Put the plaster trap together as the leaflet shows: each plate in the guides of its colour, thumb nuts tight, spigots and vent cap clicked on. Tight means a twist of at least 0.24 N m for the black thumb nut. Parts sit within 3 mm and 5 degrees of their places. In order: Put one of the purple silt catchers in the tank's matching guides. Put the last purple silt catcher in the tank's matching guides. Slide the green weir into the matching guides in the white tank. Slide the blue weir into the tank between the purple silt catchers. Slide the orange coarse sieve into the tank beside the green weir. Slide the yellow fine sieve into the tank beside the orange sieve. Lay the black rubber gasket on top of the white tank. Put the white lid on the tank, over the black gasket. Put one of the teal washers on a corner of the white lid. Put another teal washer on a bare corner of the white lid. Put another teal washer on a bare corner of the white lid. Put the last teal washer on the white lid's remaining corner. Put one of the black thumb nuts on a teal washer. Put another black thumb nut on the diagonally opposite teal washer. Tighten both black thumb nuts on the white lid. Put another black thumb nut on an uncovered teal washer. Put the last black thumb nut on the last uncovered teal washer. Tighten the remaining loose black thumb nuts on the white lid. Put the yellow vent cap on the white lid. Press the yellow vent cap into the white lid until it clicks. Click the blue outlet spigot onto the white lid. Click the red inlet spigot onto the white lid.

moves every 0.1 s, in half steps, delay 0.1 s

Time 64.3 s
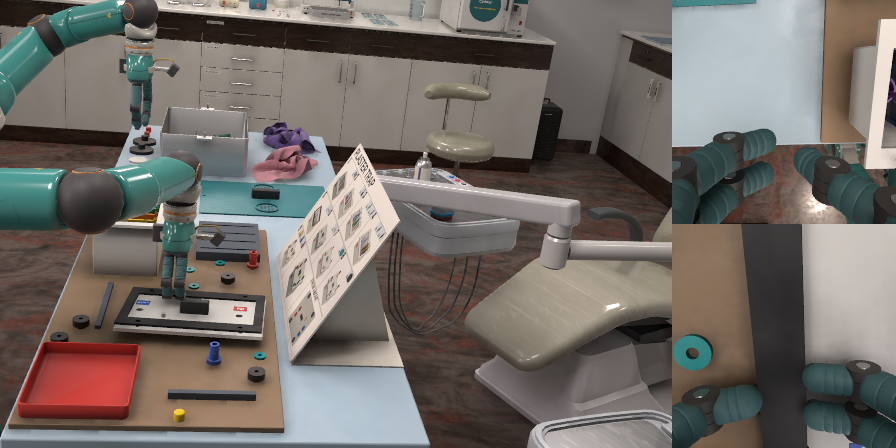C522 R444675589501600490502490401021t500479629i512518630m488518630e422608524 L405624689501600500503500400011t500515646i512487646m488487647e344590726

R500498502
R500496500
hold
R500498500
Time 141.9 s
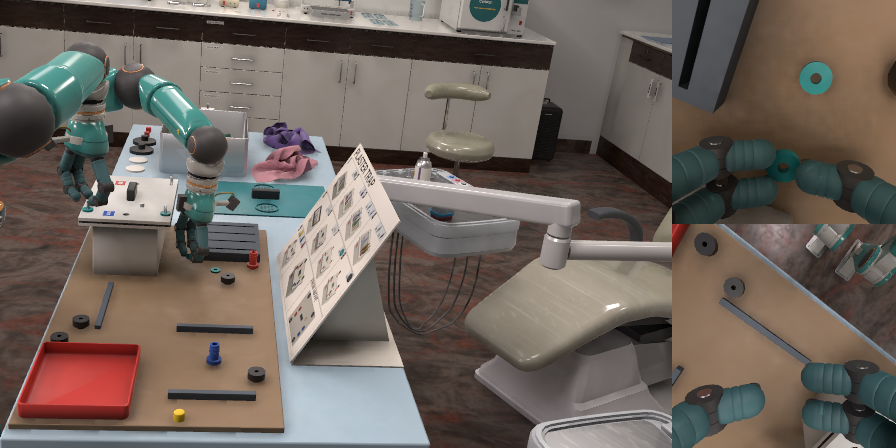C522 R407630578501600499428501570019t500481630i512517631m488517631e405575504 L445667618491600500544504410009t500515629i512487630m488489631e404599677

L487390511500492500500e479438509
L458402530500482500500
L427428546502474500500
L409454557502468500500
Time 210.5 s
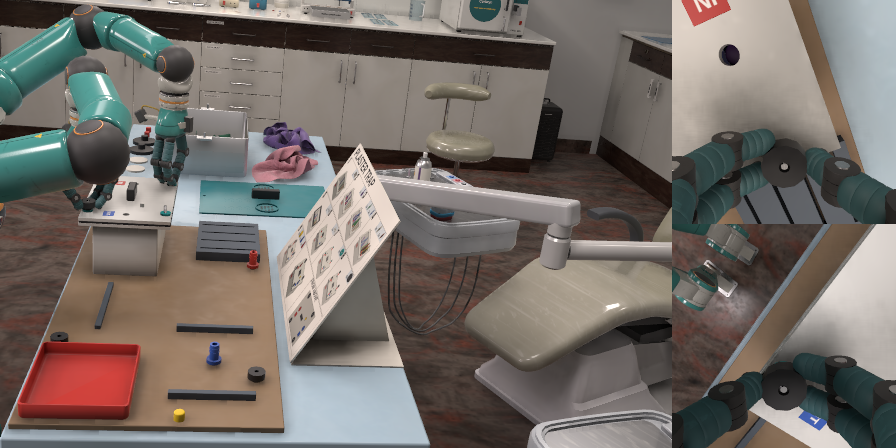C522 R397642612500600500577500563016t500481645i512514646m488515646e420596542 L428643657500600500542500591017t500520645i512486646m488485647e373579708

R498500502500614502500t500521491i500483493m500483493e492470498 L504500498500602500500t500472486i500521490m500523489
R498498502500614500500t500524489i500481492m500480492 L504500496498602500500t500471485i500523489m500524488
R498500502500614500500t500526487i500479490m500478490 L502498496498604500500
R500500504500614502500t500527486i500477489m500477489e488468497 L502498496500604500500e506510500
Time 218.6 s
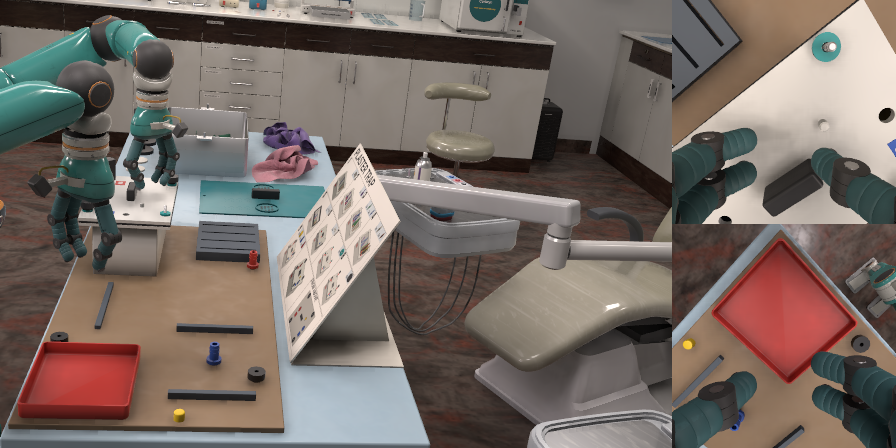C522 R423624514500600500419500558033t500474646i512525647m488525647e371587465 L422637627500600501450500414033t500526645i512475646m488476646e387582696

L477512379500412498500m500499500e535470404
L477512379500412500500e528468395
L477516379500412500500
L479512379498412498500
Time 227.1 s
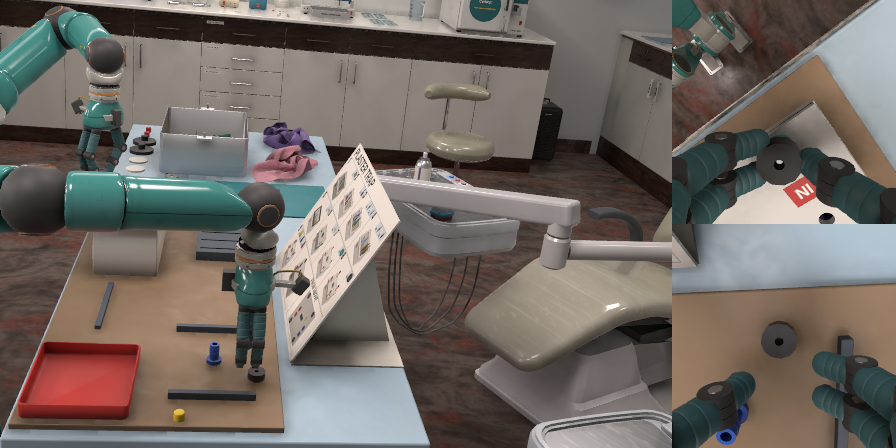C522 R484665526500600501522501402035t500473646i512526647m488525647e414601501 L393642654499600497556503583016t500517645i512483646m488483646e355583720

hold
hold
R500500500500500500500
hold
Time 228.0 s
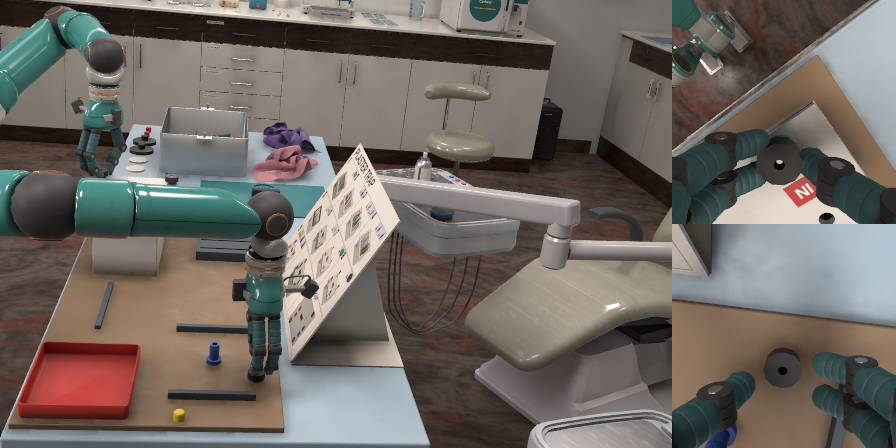C522 R485668527500600500528500404035t500473646i512526647m488525647e415603502 L393642654499600497556503583016t500517645i512483646m488483646e355583720

R498530502t500504500i500497500m500496500
R500520502t500505500i500495500m500495500
Rt500505500m500495500
Rt500505500i500495500m500495500
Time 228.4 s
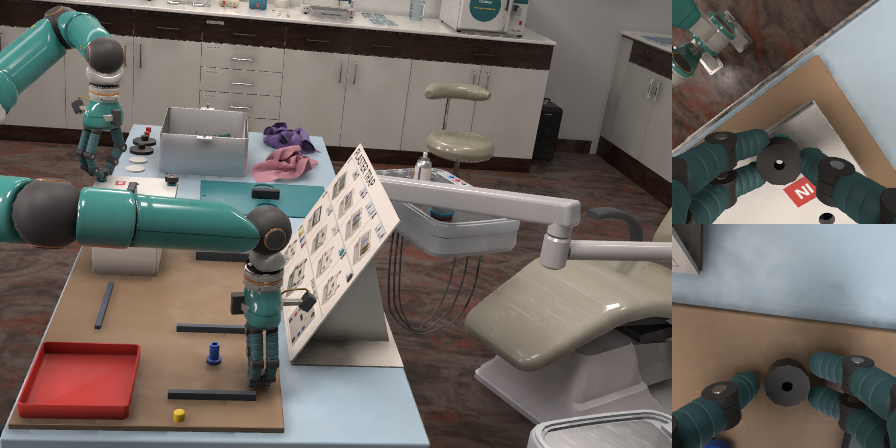C522 R485672527500600500528500404028t500477646i512523647m488522647e415605502 L393642654499600497556503583016t500517645i512483646m488483646e355583720

Rt500505500i500495500m500495500
Rt500505500i500495500m500495500
R500498500t500500499i500495500m500499500
R496484506500496500500t500502499i500499500m500498499
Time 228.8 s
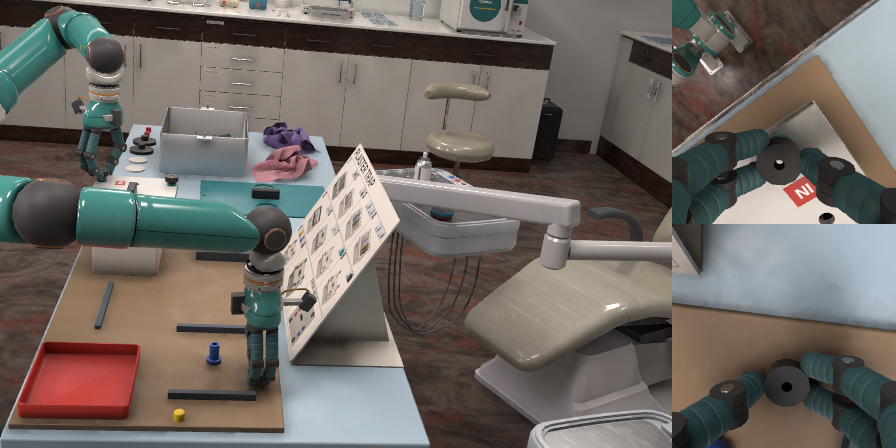C522 R485672527500600500528500404021t500480646i512518647m488519647e415605502 L393642654499600497556503583016t500517645i512483646m488483646e355583720

R491468516500490500500t500510497i500495498m500493498
R476462543500476500500t500517494i500491496m500488496
R460464570500460500500t500517494i500489496m500487496
R449464587500450500500i500489496m500486495
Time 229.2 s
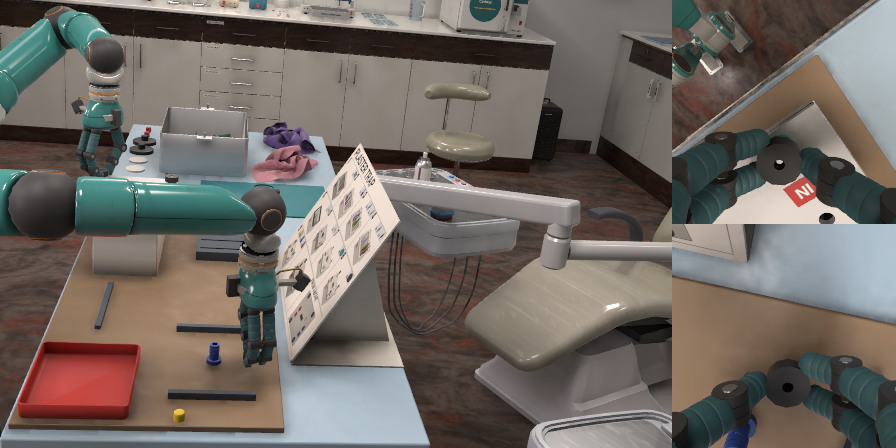C522 R481666533500600500540500408018t500482645i512517646m488518647e414602501 L393642654499600497556503583016t500517645i512483646m488483646e355583720

R447462593500446500500
R445462595500446502500i500489496e503470522
R444462597500444502500
R447462595500446502500
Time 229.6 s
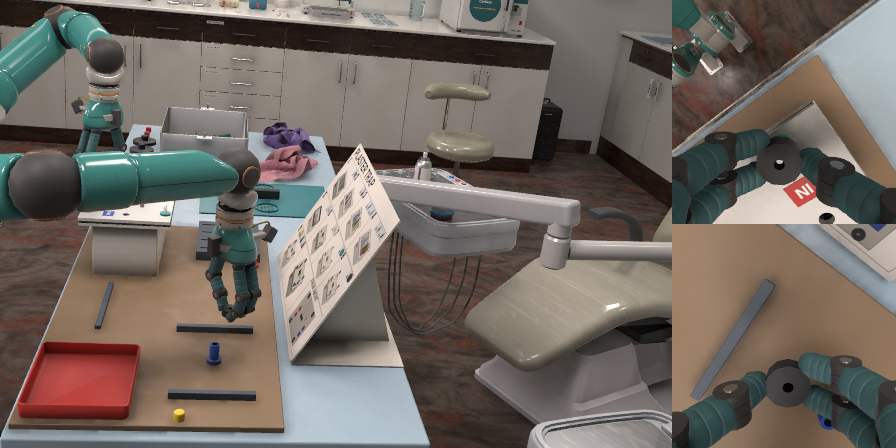C522 R470658553501600500573500431017t500483645i512517646m488518647e414596503 L393642654499600497556503583016t500517645i512483646m488483646e355583720

R445464595502446502500
R445462595502446500500
R447462593500446500500
R447462595500446500500e507474558
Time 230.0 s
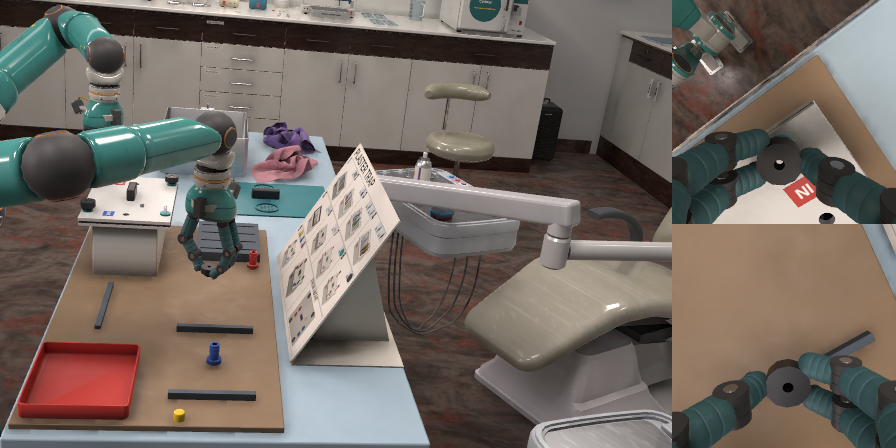C522 R456648577501600500596500471017t500483645i512517646m488518647e416591514 L393642654499600497556503583016t500517645i512483646m488483646e355583720

R445464595500444502500
R445462595502444502500
R447462595502446500500
R447464591500448500500
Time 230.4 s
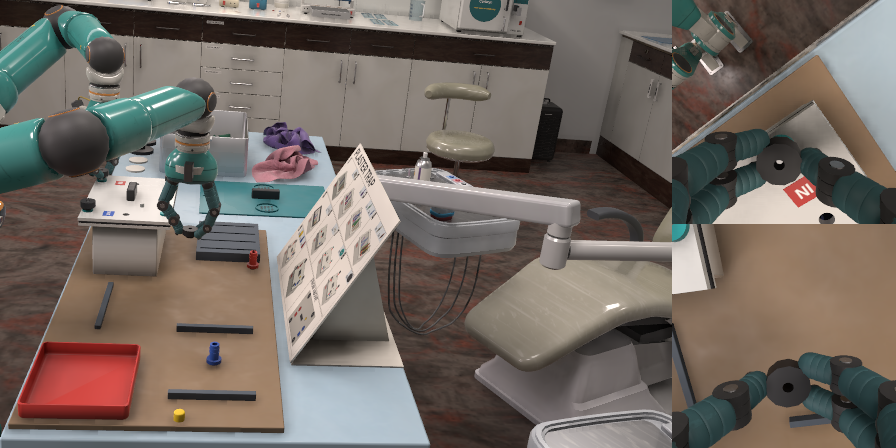C522 R446641595500600500600500508017t500483645i512517646m488518647e417587524 L393642654499600497556503583016t500517645i512483646m488483646e355583720

R449466585500450500500
R460472570500460500500
R471480550502470500500
R484490527502484500500
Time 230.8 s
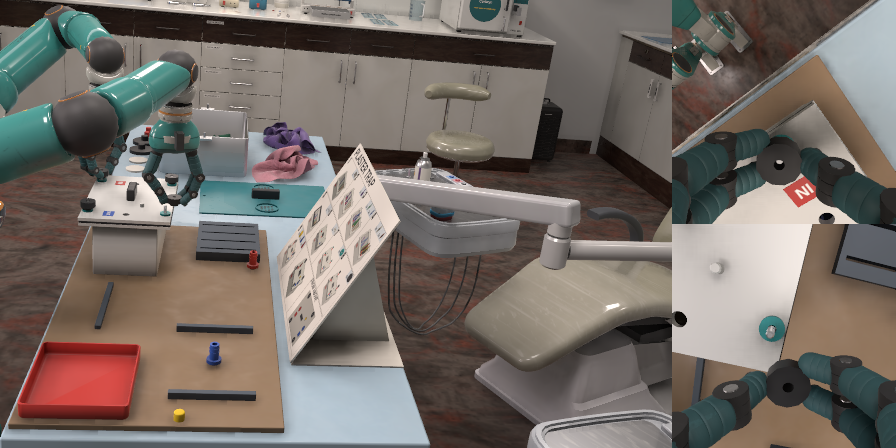C522 R436634612500600500591500542017t500483645i512517646m488518647e416585541 L393642654499600497556503583016t500516645i512483646m488483646e355583720

hold
R500500500500500500500
hold
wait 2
R492508504500500498500e498494502
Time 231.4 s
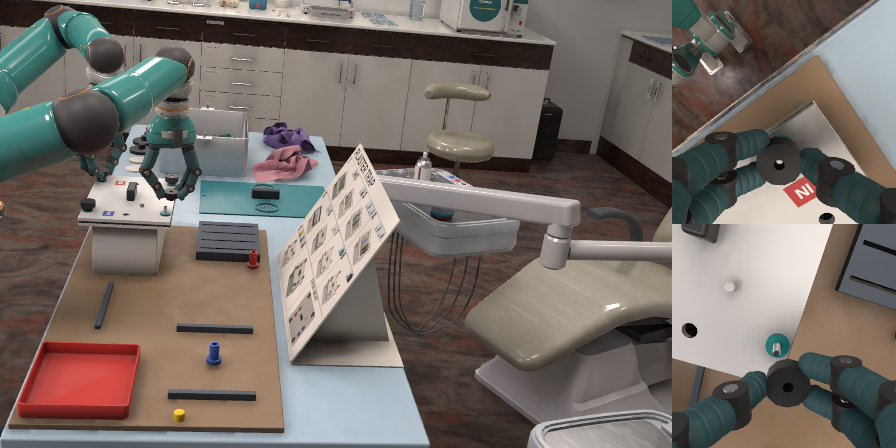C522 R435634614500600500590500544017t500483645i512517646m488518647e416584542 L393642654499600497556503583016t500517645i512483646m488483646e355583720

R486514507
R486516507502500498500
R490516505502500498500
R496514502
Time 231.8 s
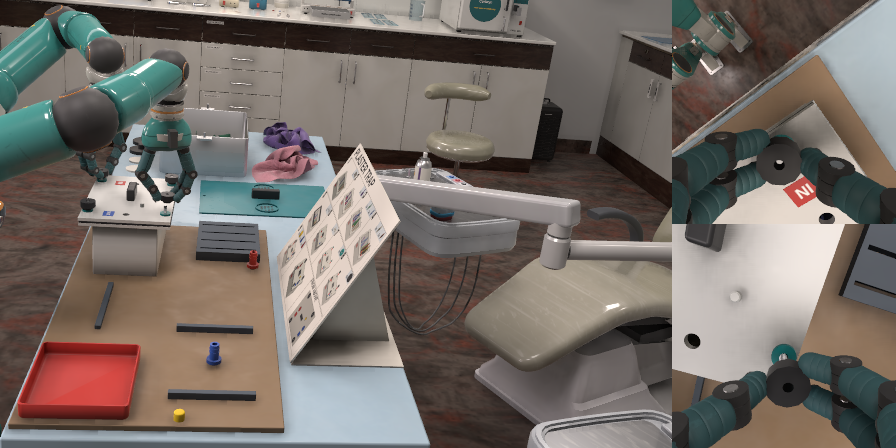C522 R432637615502600501590498544017t500483645i512517646m488518647e416584541 L393642654499600497556503583016t500517645i512483646m488483646e355583720

R498514502
R500516502
R500516500
R500512500
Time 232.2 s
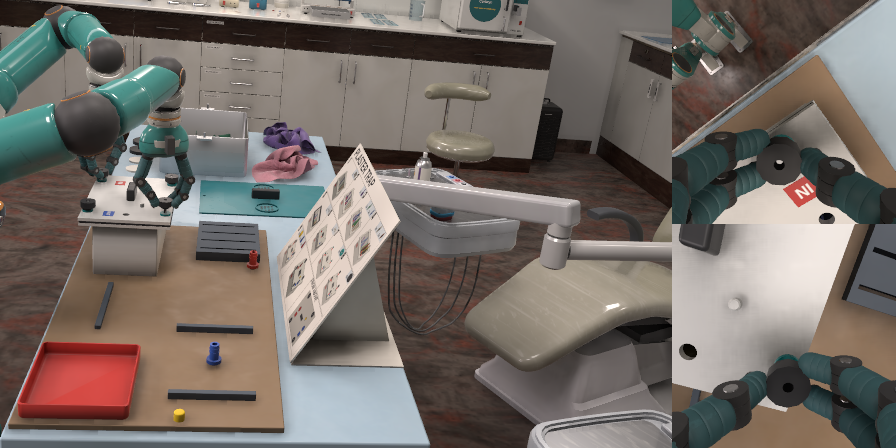C522 R432640615502600501590498544017t500483645i512517646m488518647e417586541 L393642654499600497556503583016t500517645i512483646m488483646e355583720

R500504500
Rt500515494i500488496m500485495
R500502500t500517493i500486495m500483494
R500502500500508500500t500522490i500482493m500479492 L500502500500508500500t500479490i500517493m500519492
R500502500500546502500t500528486i500478491m500475489 L500502500500546498500t500475487i500521491m500522490
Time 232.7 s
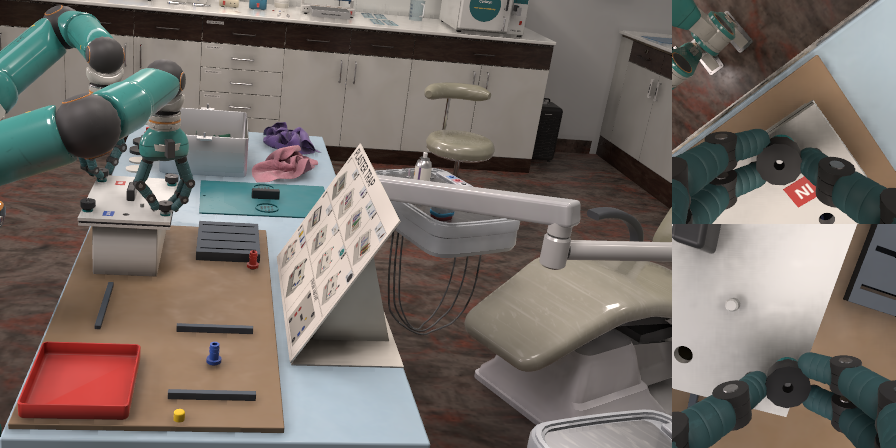C522 R432641615502600501590498544017t500483645i512516646m488518647e417586541 L393642654499600497556503583016t500517645i512483646m488483646e355583720

R500502502500588502500t500528484i500478490e492482506 L500502498500588498500m500523490
R502502502500610502500t500528485 L498502498500610498500t500474487
R502502502500614502500m500475489 L498500498500616498500e506502498
R502502500500612502500 L496500498502614498500
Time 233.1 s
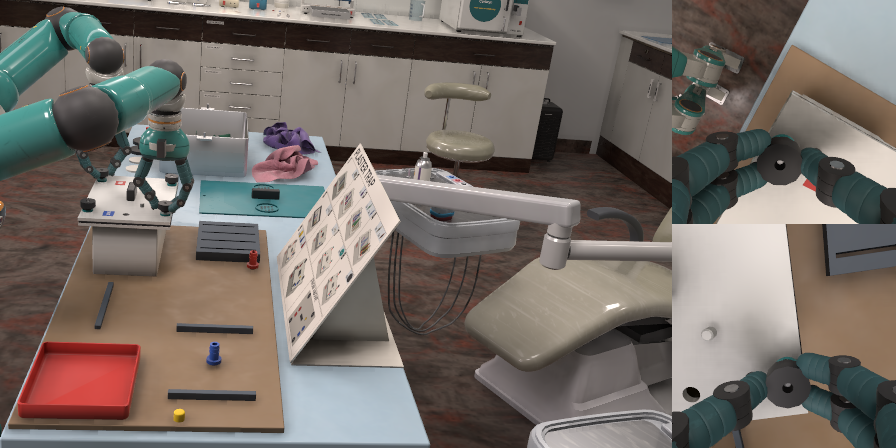C522 R432641615501600500600499491016t500483645i512516646m488517647e416583542 L393642654499600498590502543015t500517645i512484645m488484645e356584720

R502502500502614502500 L496502498502616498500
R502502500500614502500e488478505 L496502498500616500500e504500498
R502502500500614502500 L494500498500616500500
R502502500500614500500 L494500498500614500500
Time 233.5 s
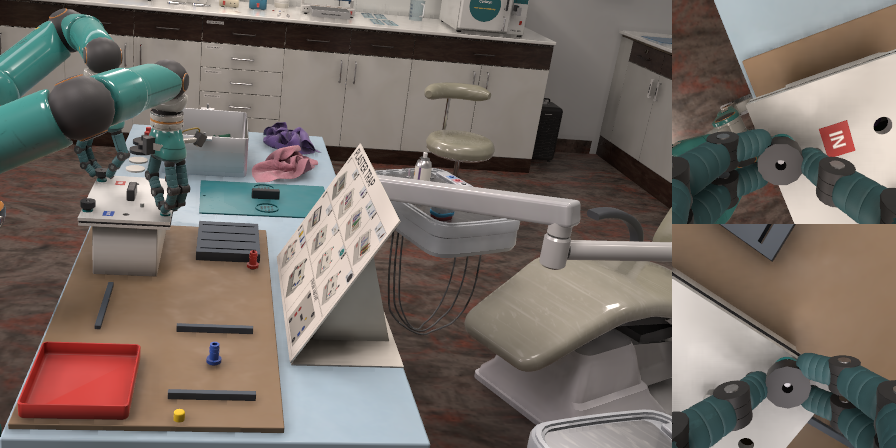C522 R432641616500600500551500414016t500483645i512516646m488517646e413578544 L393642653500600500588500452015t500517645i512484645m488484645e358584720

R502502498500614500500e486476505 L494502500500616502500
R502502498500614500500 L494502500500616502500
R502502498500614500500 L494500500500614500500e500504502
R502502498500614500500 L494502500500614500500
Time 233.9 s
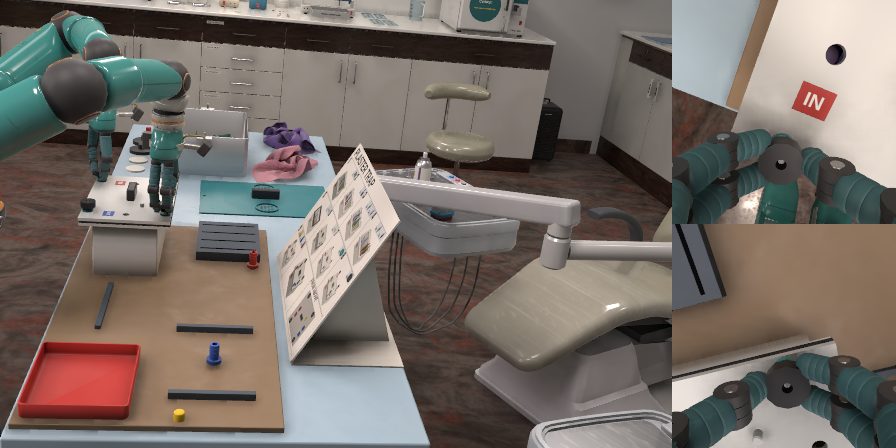C522 R433641616500600500470500405016t500483645i512515646m488517646e410573545 L393642653500600500522500403015t500517645i512484645m488484645e359586720

R502502498500614500500 L494502502500616502500
R502502498500614500500e479472513 L494502502500616502500e498506502
R500502498500614500500 L494502502500616502500
R500502498500614500500 L494502502500616502500
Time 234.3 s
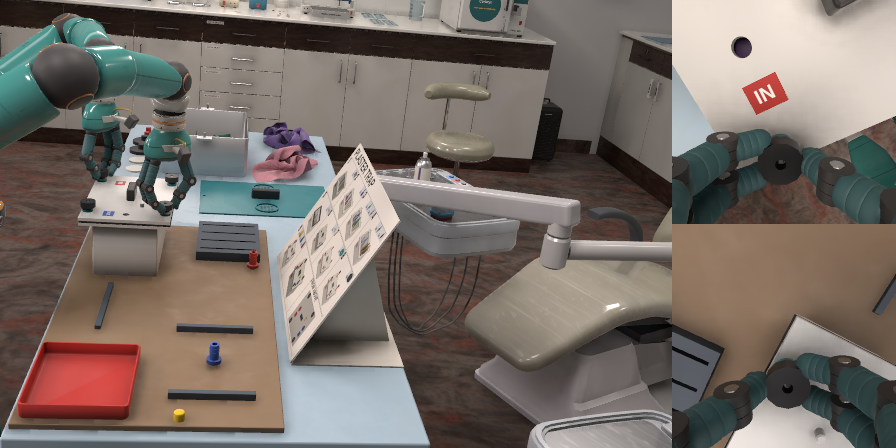C522 R433641616500600500409500459015t500483645i512516646m488517646e405567548 L393642653501600500442501418015t500517645i512484645m488484645e359587720

R500502498500614500500 L496502502500616502500e500506502
R500502498498612500500 L496502504500614502500
R500502498498614500500e483484513 L496502504500614502500
R500502498500614500500e492490506 L498502504500614502500
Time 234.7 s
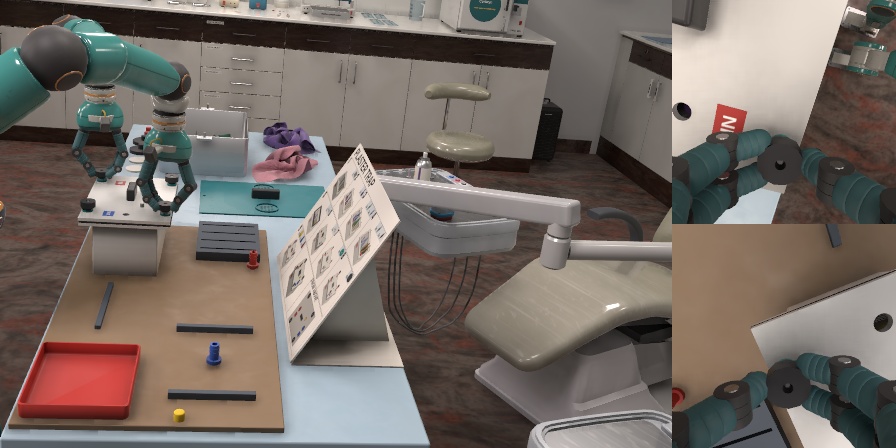C522 R433641615500600500405500531015t500483645i512516646m488517646e402564550 L392642653501600500402501479015t500517645i512484645m488484645e359588721

R500502498500606500500e496494504 L498502502500608502500
R500502500498566500500 L498502502500570502500
R502502500498524500500
R502502500500504498500 L498502502500506500500
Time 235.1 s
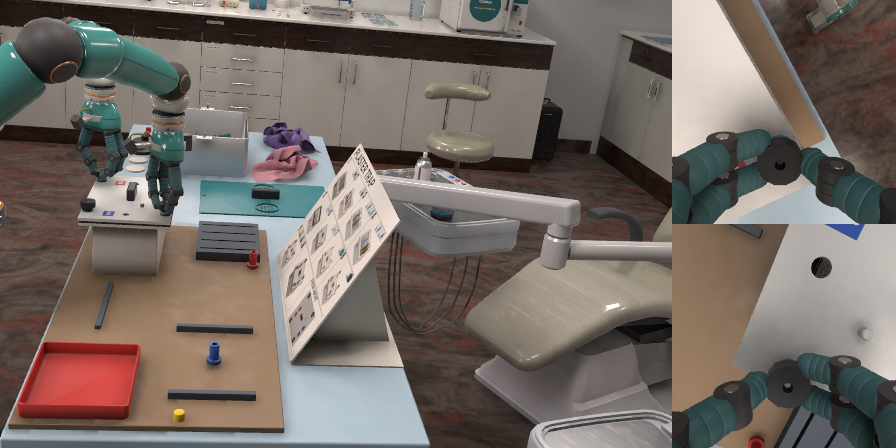C522 R433641615500600500448500585015t500484645i512516646m488517646e400562551 L392642654500600500412500547015t500517645i512484645m488484646e360589721

hold
hold
Rt500521490i500484493m500481492 L498502502500500502500t500479490i500515494m500516494
Rt500508497i500494498m500493498 Lt500493497i500505498m500506498
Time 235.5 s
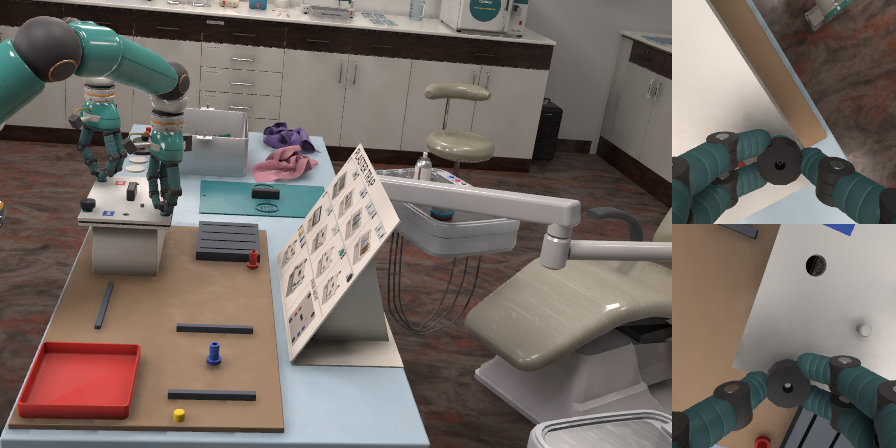C522 R433641615500600500450500586015t500484645i512516646m488517646e400562551 L392642654501600500413501549015t500517645i512484645m488484646e359589721

Rt500499500i500501500m500501500 Lt500501500i500499500m500499500
Rt500498500i500502500m500502500 Lt500502500i500498500m500498500
Rt500497500i500503500m500503500 Lt500503500i500498500m500498500
Rt500496500i500504500m500503500 Lt500504500i500497500m500497500
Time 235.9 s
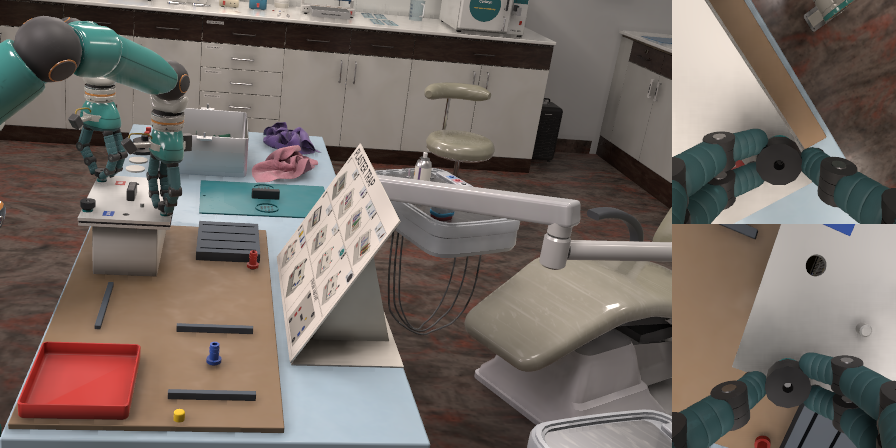C522 R433641615500600500450500586020t500481645i512518646m488519647e400562551 L392642654500600500413501549019t500518645i512482646m488481646e359589721

Rt500494500i500506500m500505500 Lt500506500i500494500m500495500
Ri500506500 L500500500i500493501m500494501
Li500494501
Ri500502500m500501500 Li500498501m500498501
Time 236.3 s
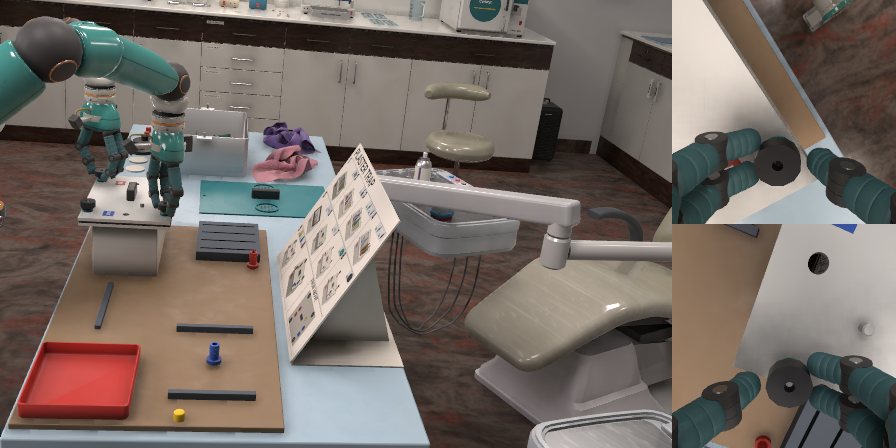C522 R433641615500600500449500586030t500476645i512523646m488524647e400562551 L392642654500600500413500549030t500524645i512477646m488477646e359589721

R498500500500492500500e508508494 L500500500500492500500t500501500i500501500
R500500502500454502500i500499500e525526481 L500500500500454500500m500501500
R502502502500412502500 L500500498500412500500i500501500
R502500500500390500500 L500500498500390500500
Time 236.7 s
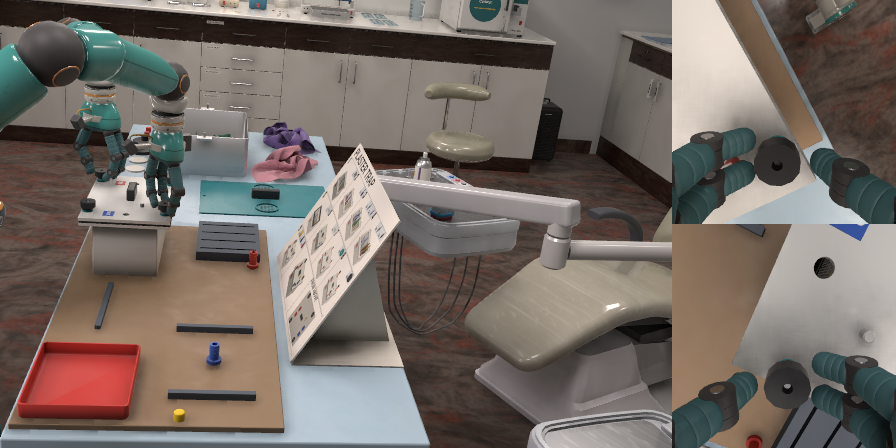C522 R433641615500600500437500578033t500475645i512525646m488525647e403564550 L392642654500600500407500536033t500525645i512475646m488475647e359589721

R500500502500386498500 L500500498502386500500e498488498
R500500502500386500500 L500500498502386500500
R500500502500388500500 L500500498500388498500
R500502502500386500500 L502502498500386498500
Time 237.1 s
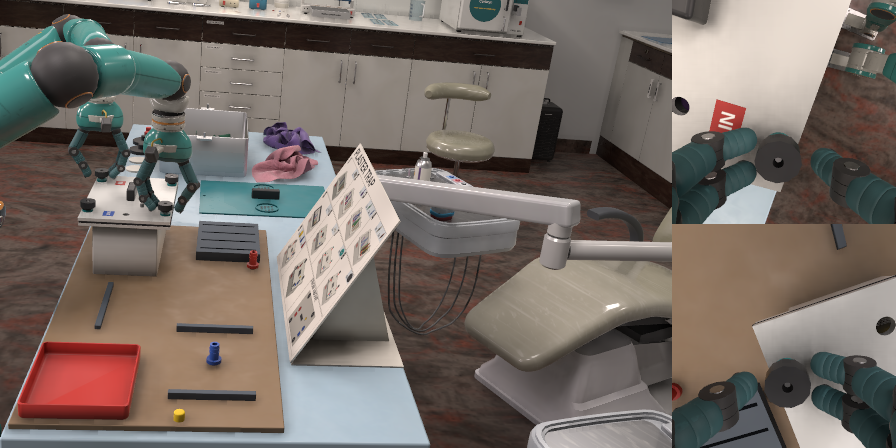C522 R433641615500600500400500507032t500475645i512524646m488525647e408570546 L392642653500600500410500456033t500525645i512475646m488475647e359587720

R500500502500386500500 L502500500500386500500e496490496
R500500502500386500500 L500500500500386500500
R498500500500386500500 L500498500502386500500
R498500500500386500500e510518495 L502500500502386500500
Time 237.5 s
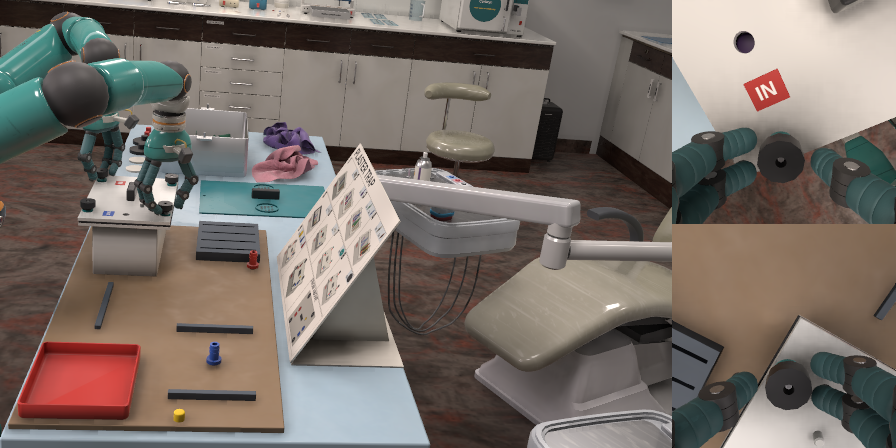C522 R433641616500600500437500423032t500475645i512524646m488525647e413578544 L392642653500600500484500401033t500525645i512475646m488475647e358586720

R498500500500386500500 L502500500500386500500
R498500502500388500500 L502500500500386498500e496492498
R498502502500386500500 L502500500502384500500
R498500500500386500500 L502500500502386500500
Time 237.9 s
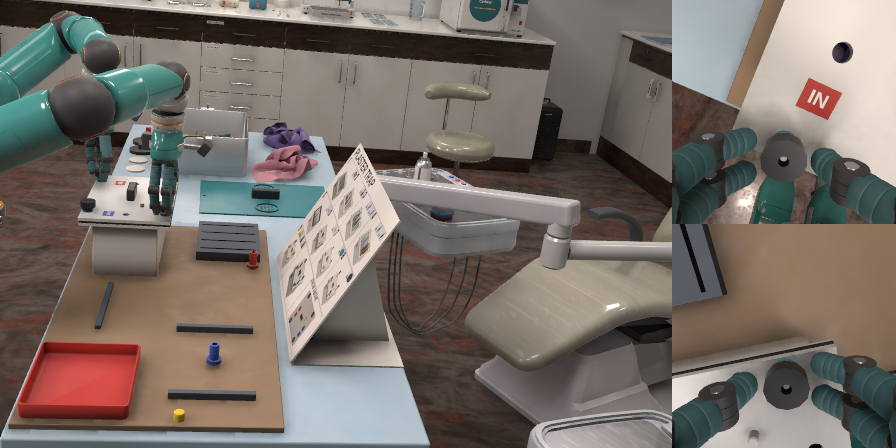C522 R433641616500600500516500401032t500475645i512524646m488525647e415582543 L393642653500600500563500422033t500525645i512475646m488475647e358584720

R498502498500386500500 L500502502500386500500e494496500
R500500500500386500500 L500500502500388498500
R498500500500386500500e504510498 L500498502500386500500
R500500498500386500500 L500500502500386500500
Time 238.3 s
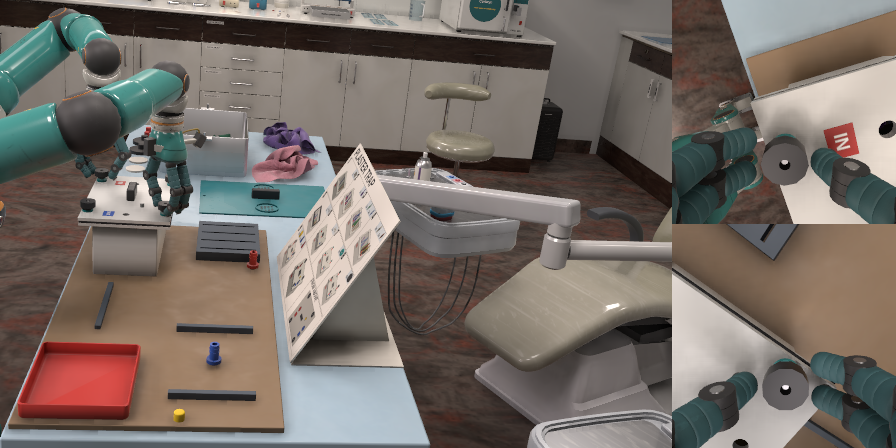C522 R433641616500600500578500438032t500475645i512524646m488525647e417586543 L393642654500600500599500485033t500525645i512475646m488475647e357584720

R500500498500386500500e504508496 L500500502502386500500e496492498
R500502498500386500500 L500500500502386500500
R500498498500394500500t500504500i500497500m500495500 L500500500500394500500t500497501i500504500m500505500
R500500500500432500500i500496500 L500502500500432500500t500496501i500505500m500506500
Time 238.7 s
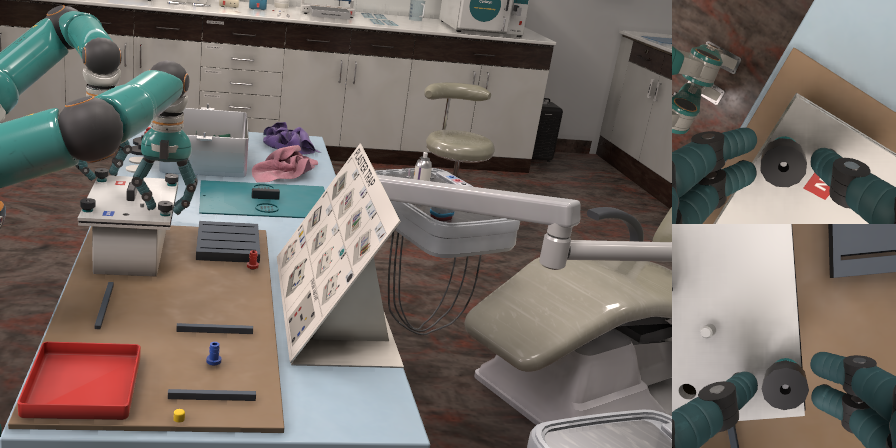C522 R432641615500600500596500527032t500475645i512524646m488525647e418589542 L393642654500600500570500572033t500525645i512475646m488475647e356583719

Rt500504500m500495500 L500500500
Rt500504501i500496501m500495500 L500500500500496500500t500495500i500505500m500506500
Rt500504501i500496501m500495500 Lt500494500i500505500m500506500
Rt500505500i500496500m500495500 L500500500t500494500i500505500m500506500
